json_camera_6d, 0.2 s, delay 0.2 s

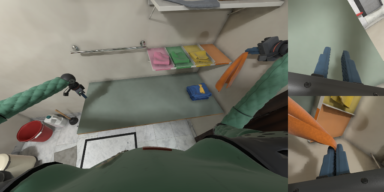R 630 -270 576, -8 -36 93, -66 -68 -32, 3. L -531 2 857, 5 57 82, -75 -52 41, 22. Base. Head -9 54. Camera 1603, 0 -58 -82
{"right": {"position": [0.630, -0.270, 0.576], "rotation": [-0.749, 0.637, 0.179, -0.657, -0.682, -0.322], "gripper": 0.003}, "left": {"position": [-0.531, 0.002, 0.857], "rotation": [-0.663, 0.634, -0.398, -0.747, -0.524, 0.409], "gripper": 0.022}, "base": [0.000, 0.000, 0.000], "head": [-0.151, 0.949]}

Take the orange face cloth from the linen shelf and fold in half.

{"right": {"position": [0.630, -0.270, 0.576], "rotation": [-0.751, 0.636, 0.178, -0.656, -0.683, -0.322], "gripper": 0.001}, "left": {"position": [-0.531, 0.002, 0.857], "rotation": [-0.663, 0.634, -0.398, -0.747, -0.524, 0.409], "gripper": 0.022}, "base": [0.000, 0.000, 0.000], "head": [-0.152, 0.947]}
